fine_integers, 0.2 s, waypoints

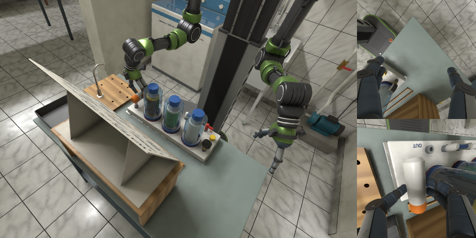R 424 -247 109, -2 40 -92, -4 92 40, 34, tips 0 -26 145, 12 25 146, -12 25 146. L 400 382 208, 0 0 -100, 77 64 0, 126, tips 0 75 145, 12 -73 147, -12 -73 147. Base. Camera 907 275 750, -57 -32 -76, -60 79 12
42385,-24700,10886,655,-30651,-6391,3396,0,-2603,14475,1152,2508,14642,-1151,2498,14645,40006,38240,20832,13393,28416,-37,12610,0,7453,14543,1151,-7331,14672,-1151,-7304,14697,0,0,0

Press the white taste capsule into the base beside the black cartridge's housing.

42385,-24700,10286,523,-30713,-6259,1913,0,-1449,14167,1151,1620,14421,-1151,1486,14422,39995,38254,20823,13226,28468,10,12610,0,7446,14548,1151,-7321,14679,-1151,-7295,14705,7,13,6
